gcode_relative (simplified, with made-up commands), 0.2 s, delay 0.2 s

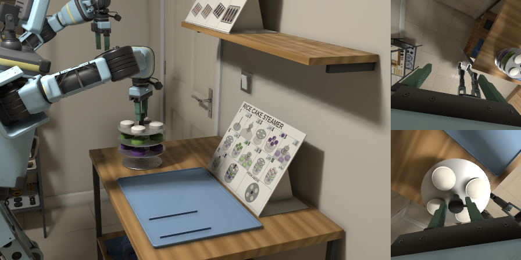R 495 -103 199, 0 0 -100, -75 -66 0, 44. L 481 310 403, 0 0 -100, 0 -100 0, 110. Base. Camera -163 -1718 725, 46 83 -32, 88 -48 2

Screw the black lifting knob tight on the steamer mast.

T1 G91 G1 X0.0 Y0.0 Z0.2 A0.0 B0.0 C23.3 S44.2
